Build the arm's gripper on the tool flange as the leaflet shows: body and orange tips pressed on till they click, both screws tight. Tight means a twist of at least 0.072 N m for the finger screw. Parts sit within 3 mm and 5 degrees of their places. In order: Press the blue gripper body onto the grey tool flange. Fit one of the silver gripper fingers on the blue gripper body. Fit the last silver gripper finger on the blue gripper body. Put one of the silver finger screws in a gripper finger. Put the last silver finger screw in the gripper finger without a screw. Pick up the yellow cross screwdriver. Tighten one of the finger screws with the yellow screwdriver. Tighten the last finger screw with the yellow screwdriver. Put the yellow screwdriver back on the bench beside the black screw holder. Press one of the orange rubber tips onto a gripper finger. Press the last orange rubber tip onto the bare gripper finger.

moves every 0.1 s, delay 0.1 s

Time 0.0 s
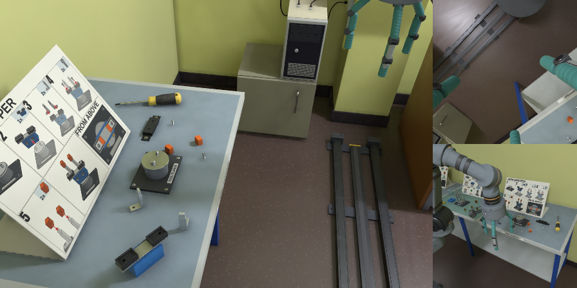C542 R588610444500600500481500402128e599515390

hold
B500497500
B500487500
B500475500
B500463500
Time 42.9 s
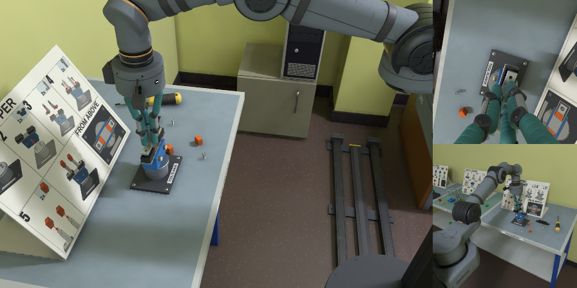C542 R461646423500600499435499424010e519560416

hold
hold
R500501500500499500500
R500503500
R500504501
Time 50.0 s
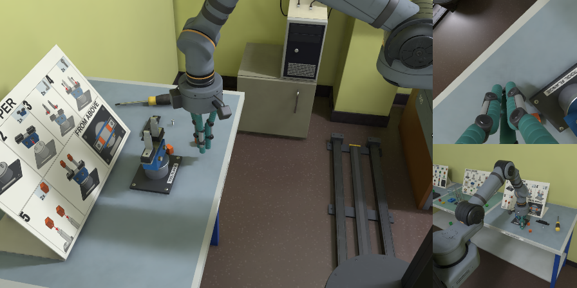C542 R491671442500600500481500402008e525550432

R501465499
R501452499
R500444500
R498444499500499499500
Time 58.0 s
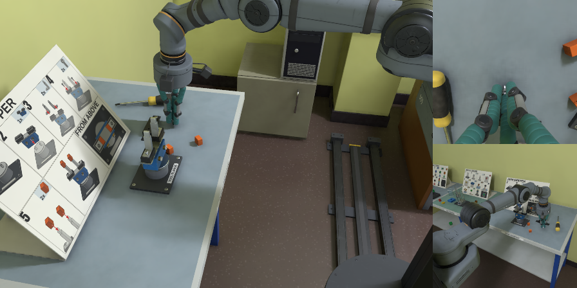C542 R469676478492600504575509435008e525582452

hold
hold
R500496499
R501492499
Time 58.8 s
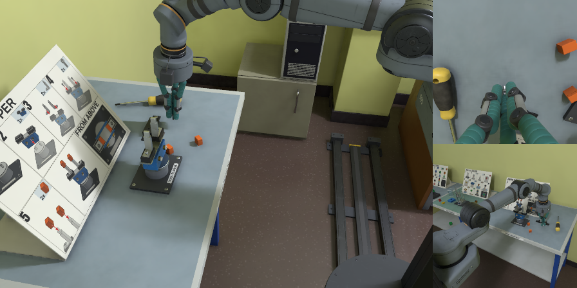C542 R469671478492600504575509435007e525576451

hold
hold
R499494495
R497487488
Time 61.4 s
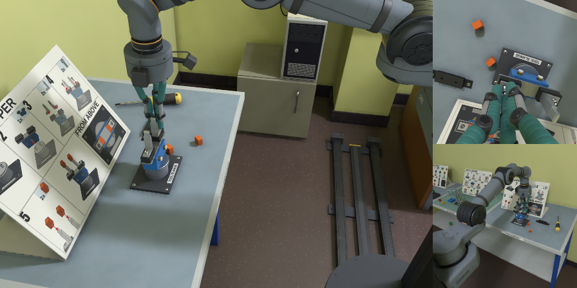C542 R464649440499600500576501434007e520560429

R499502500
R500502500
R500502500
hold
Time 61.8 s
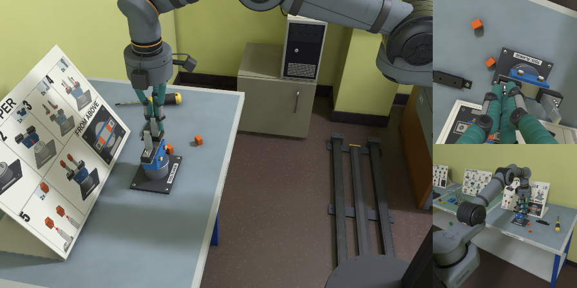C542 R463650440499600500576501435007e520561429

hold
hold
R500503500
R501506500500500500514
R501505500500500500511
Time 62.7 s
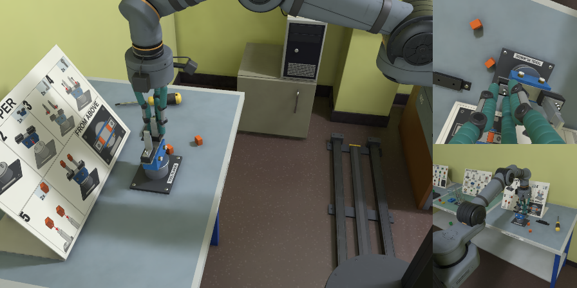C542 R464652440499600500576501435018e520561429

R500487500
R500477501500501501500
R501471504499503502500
R504478513498510505500
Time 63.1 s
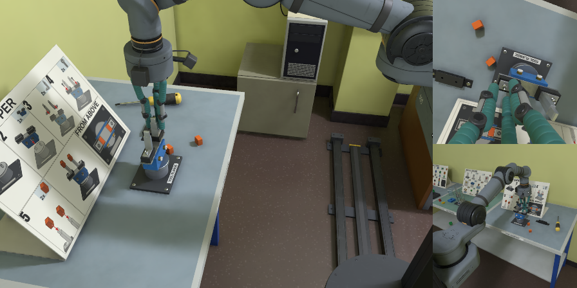C542 R463646440498600500575501434019e521558429

R506490522495517509533
R508503530487522514500
R508512534480526518500
R508514535478527519500
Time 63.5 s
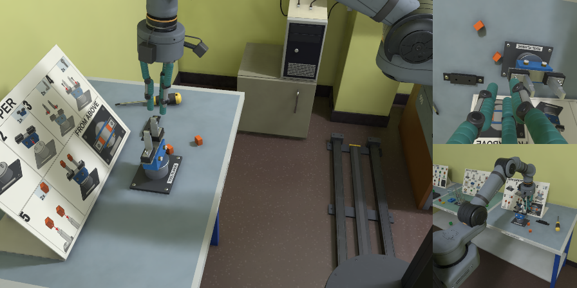C542 R466641448484598492558503419025e529545437

R508512532480526517500e522497540
R507511529482526515500e517504531
R505510525483528514500
R505510527486531511500
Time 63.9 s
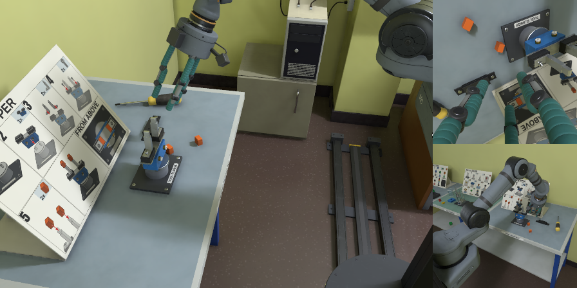C542 R469647461453585477523487404052e539543454

R505511530489533507500
R506512528488533506500
R507512525484531508500
R508511526479528512500
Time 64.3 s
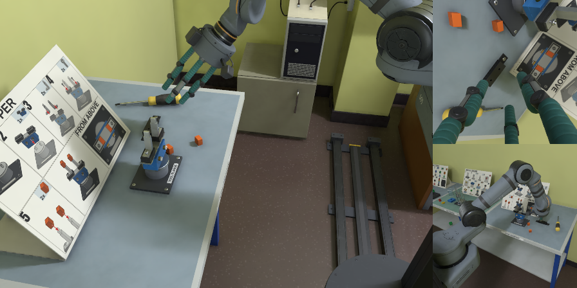C542 R472652474434574489479468408052e543547460

R507510527475524515500
R507511529473521516500
R508512533471518517500
R510514536469516517500
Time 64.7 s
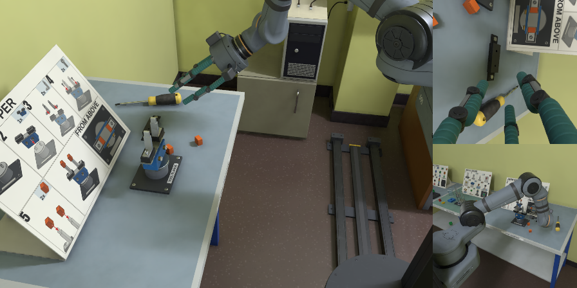C542 R475657485418557494459433438052e549560472

R513517540468514516500
R510520537472511515500
R504520529478507512500
R498517516486504507500
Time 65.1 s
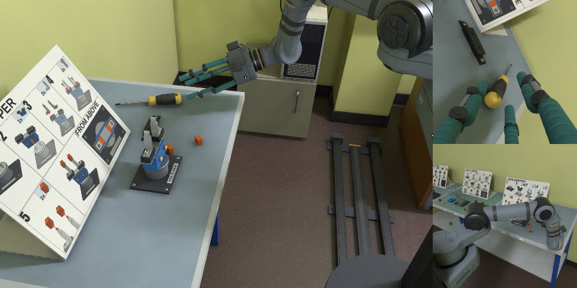C542 R480664502406532493469406484052e559585489

R495512506493502503500
R495507500
hold
hold
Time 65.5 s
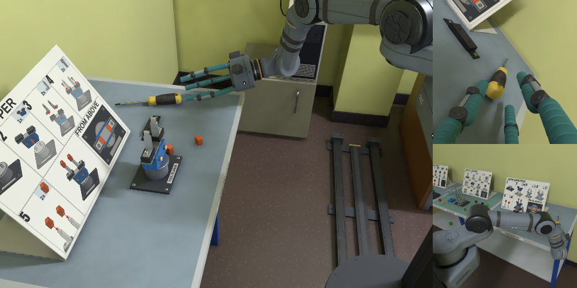C542 R478669507403524492476403498052e562598490

hold
hold
R496503499
R492506498
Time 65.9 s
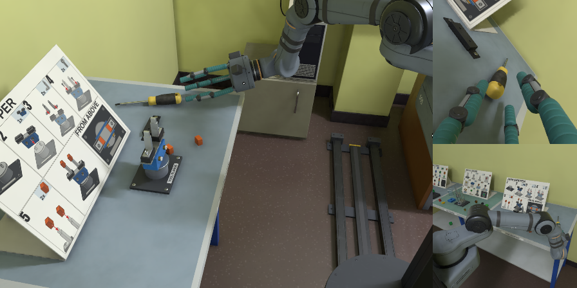C542 R478670506403524492476403498052e561598490

R485509497
R480510498
R479509499
R481506499
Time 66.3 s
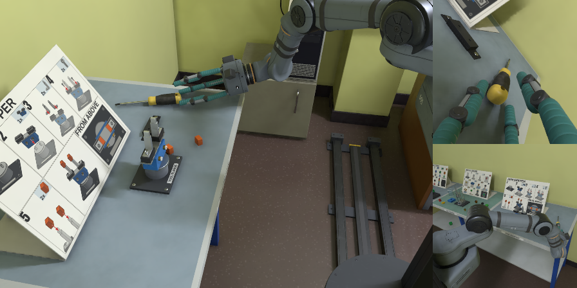C542 R472673506403524492476403498052e559603487

R486504499
R492503499500501500479
R497502501
R499502500
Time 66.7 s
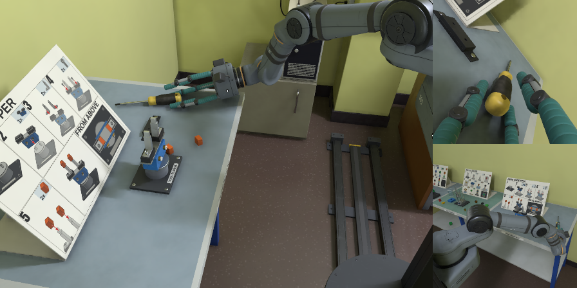C542 R466675505403524492476403498052e556608484

hold
R500500500
R501496500
R501490500
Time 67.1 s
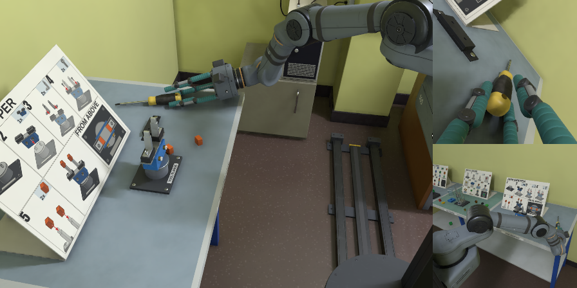C542 R466675505403524493476403498038e556609484

R500484499
R499482499
R499488500
hold
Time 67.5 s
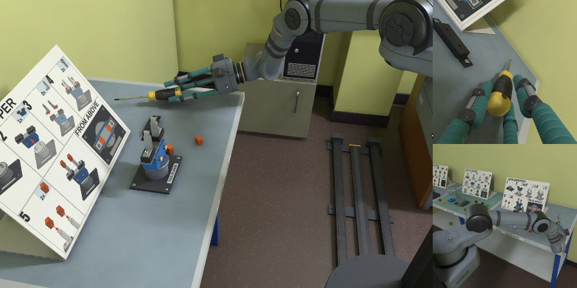C542 R466670505403525493475403498038e555601485

hold
hold
hold
hold
hold
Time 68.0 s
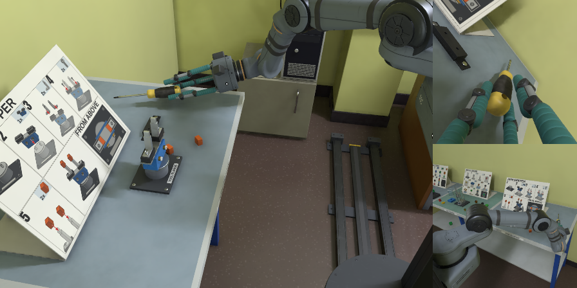C542 R466669505403524493476403498038e555600485

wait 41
R504494496502499498500
R509487491503499496500
R515476485505499493500
R521466479507497490500
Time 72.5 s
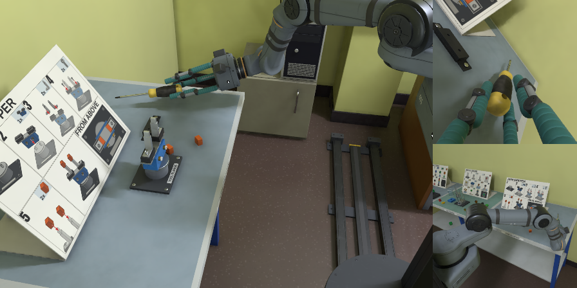C542 R468666504404528493473404496038e554594485

R526457473509495487500
R530451468512493485500
R528451466517489484500
R524453467521485483500
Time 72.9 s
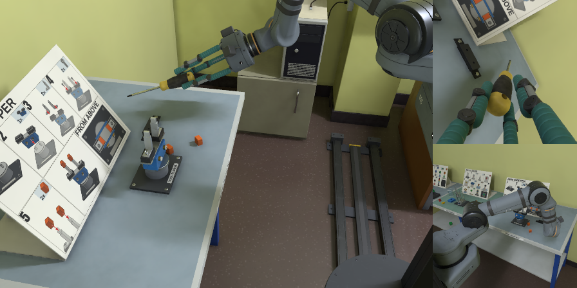C542 R479649493411546495456413481038e555560479

R520456468525478484500
R518459468527472486500
R516462472526467488500
R513464475523464489500
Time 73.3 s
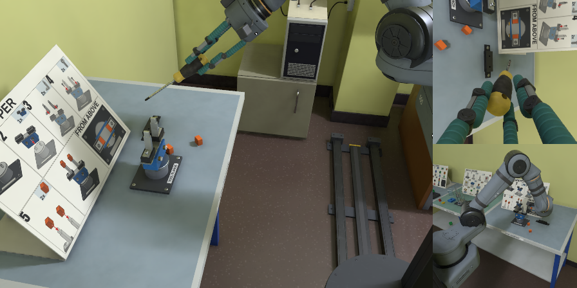C542 R488629479427568491450439438038e560530458

R507466473522462488500
R500468467523462488500
R491471460524461488500
R484476454525459488500
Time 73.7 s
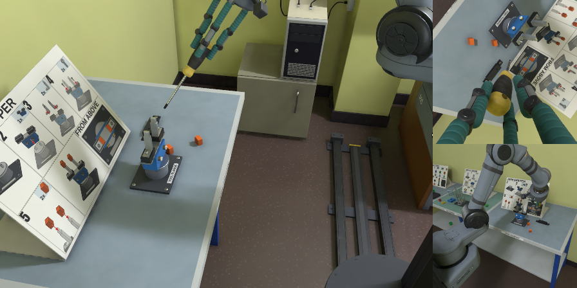C542 R491614466448584483488474404038e564518444

R476484452525456489500
R471490451523454491500
R469494449520452492500
R469496449517450493500
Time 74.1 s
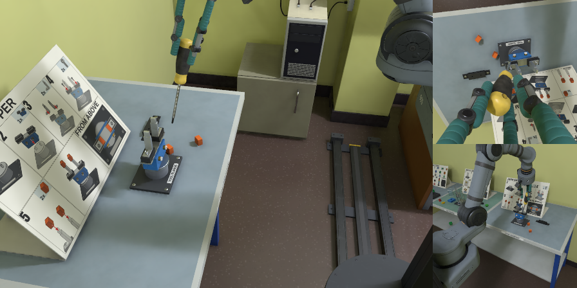C542 R482607446473596491549506413038e554519430

R470498452514449494500
R472500457511449495500
R473502467508449497500
R474504478506451498500
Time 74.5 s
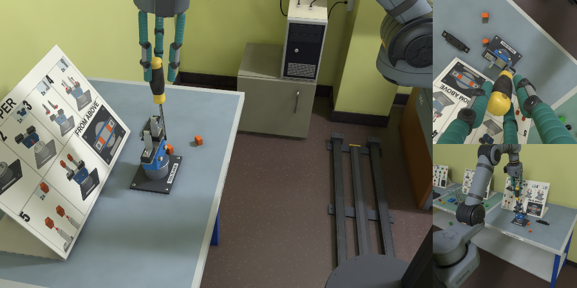C542 R470606425488599499596511475038e537531419

R479505487504459500500
R485505492502468501500
R492502496501480501500
R496501498501490501500
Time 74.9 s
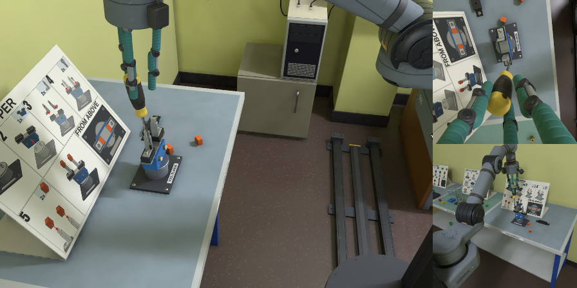C542 R461608418491600499593509537038e525545415

hold
hold
R500500500500500500500
hold
R500500500
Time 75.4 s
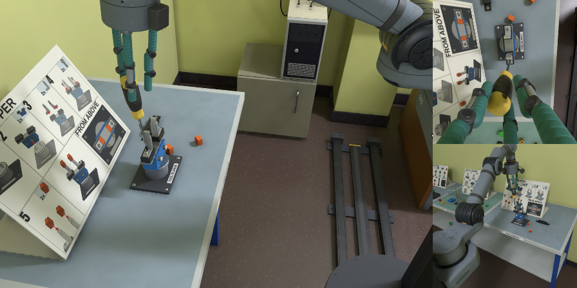C542 R460608417490600499589509545038e525546415

hold
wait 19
R500498499
R499497498499499500500
hold
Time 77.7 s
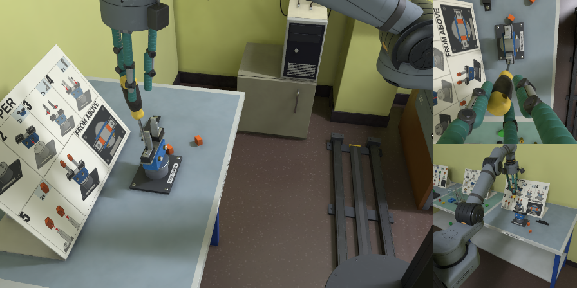C542 R460608417490600499589509545038e524546415

hold
hold
hold
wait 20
R500501499
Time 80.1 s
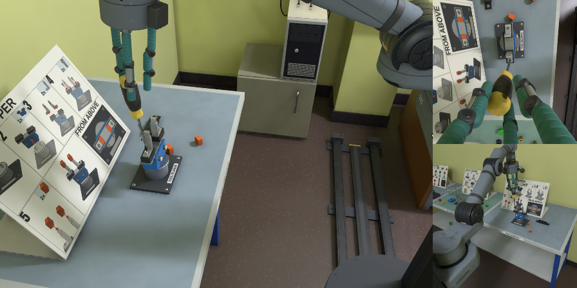C542 R459608416490600498589509546038e524547415

R500503499500504501500
R499504502499525501500
R499503506497547500500
R501503506496556500500
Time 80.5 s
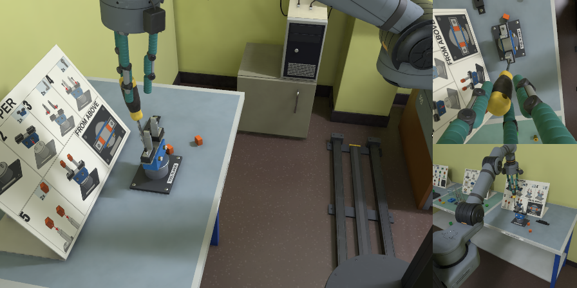C542 R459609417489599500597511521038e525545415

R503503505496558500500
R505503504496559500500
R505502503496559499500
R505502501496558499500
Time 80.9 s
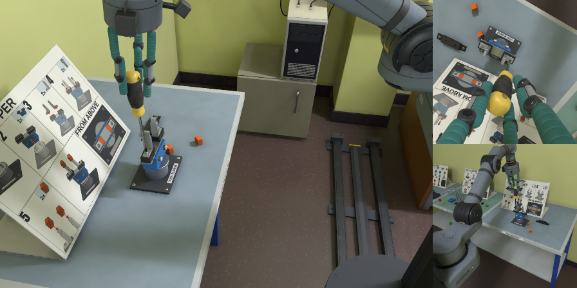C542 R460609420490599503578510438038e526543414

R505502501496558500500
R506503500496559500500
R505503499495558500500
R505502498495558500500
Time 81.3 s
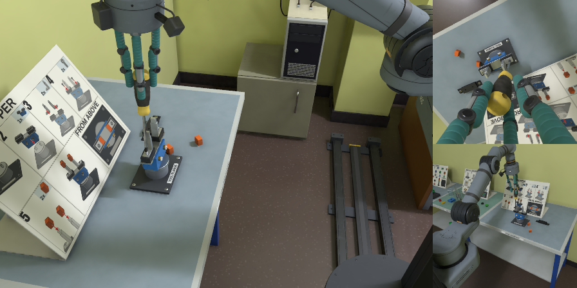C542 R462609420493600506501506400038e525544411

R504502497496559500500
R503502496496559500500e496514495
R503503496496558500500e495514496
R502503496496558501500e495513497
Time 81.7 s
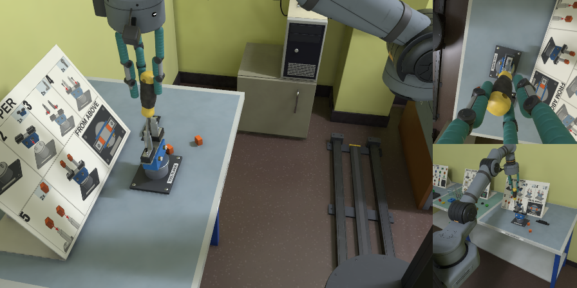C542 R464609420497600504431501428038e524548410

R501503495496558501500
R500503495496558500500
R499503495496559500500
R497502496496559500500
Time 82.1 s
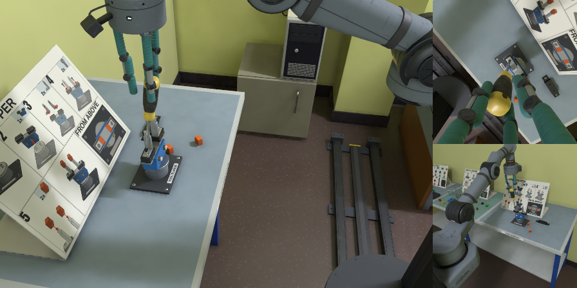C542 R465609417498600500402498519038e522553409

R496502496496558501500e498506500
R496501497496558501500e502500498
R496500496497555500500e501500498
R497497497498534500500
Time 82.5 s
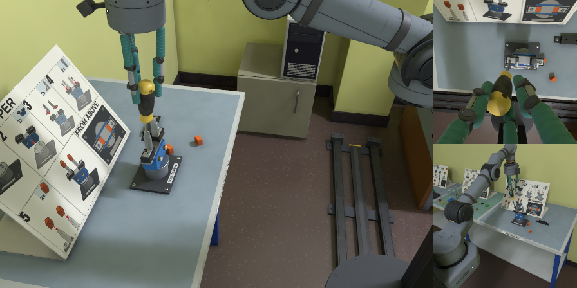C542 R464609415495600496452501588037e521556409

R500495499499508500500
R503495501501477500500
R505498502503453500500
R504500504504444500500
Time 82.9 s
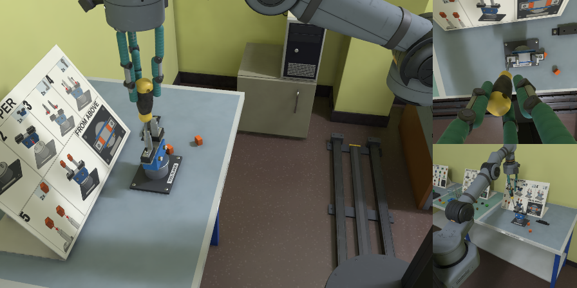C542 R464608415496600497447500585038e522554409

R503500504503442500500
R503499506503442500500
R501499507503442500500
R500499506504442500500
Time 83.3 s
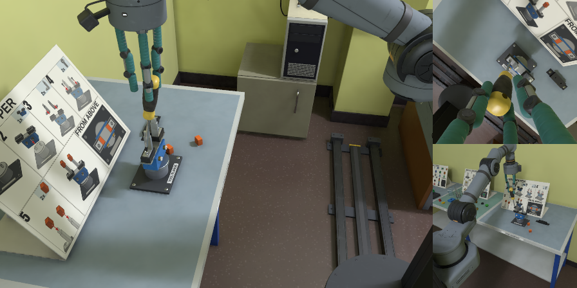C542 R465608417498600500401498513038e524548410

R499500506504442499500
R497500505504442499500
R496499506503442500500
R495499504503441500500
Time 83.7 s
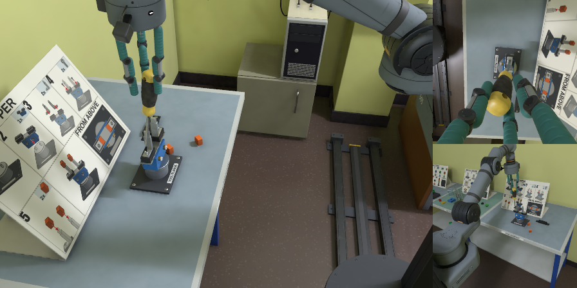C542 R464608420497600504427501432038e524546412

R495498503503441500500
R494499501504442499500
R494499500504442499500
R494500498504442499500
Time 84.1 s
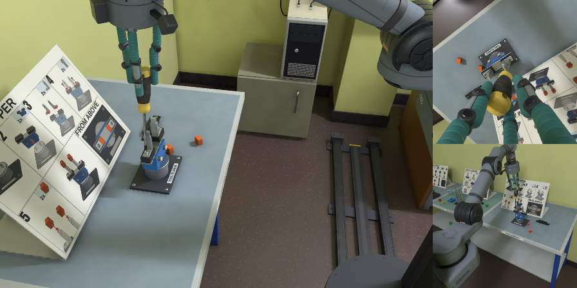C542 R462608421494600505507506400038e525545414

R494499497503442500500
R495499496503442500500
R496499496504442500500
R498500494504441500500
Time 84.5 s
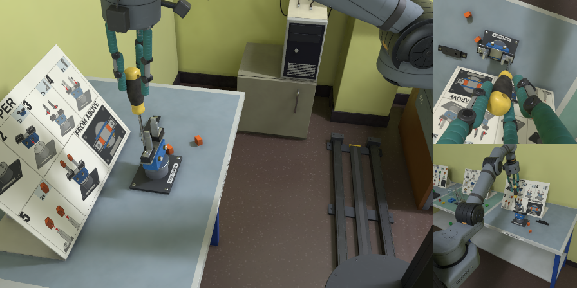C542 R460608420490599503581510443038e525546415

R499500493504441499500
R500499494503442499500
R501500494503446500500
R501501497502466500500
